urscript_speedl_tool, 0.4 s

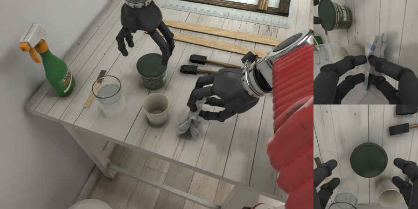R -61 438 471, 0 100 0, 93 0 -37, 97, tips 18 -57 147, 18 56 147, -18 57 147, -18 -57 147. L 64 459 308, -55 80 25, 72 60 -33, 0, tips 19 9 144, 18 -6 143, -18 -7 143, -18 7 143. Camera 561, -6 82 56, 100 8 0

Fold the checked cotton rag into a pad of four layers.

speedl(in_tool([0.000, 0.000, 0.000, 0.00, 0.00, 0.00]), a=5) # right
rq_move(58) # right
set_thumb([0.000, 0.000, 0.000]) # right
set_index([0.000, 0.000, 0.000]) # right
set_middle([0.000, 0.000, 0.000]) # right
set_ring([0.000, 0.000, 0.000]) # right
speedl(in_tool([0.000, -0.015, 0.006, 0.16, 0.01, 0.01]), a=5) # left
rq_move(255) # left
set_thumb([0.000, 0.000, 0.000]) # left
set_index([0.000, 0.000, 0.000]) # left
set_middle([0.000, 0.000, 0.000]) # left
set_ring([0.000, 0.000, 0.000]) # left
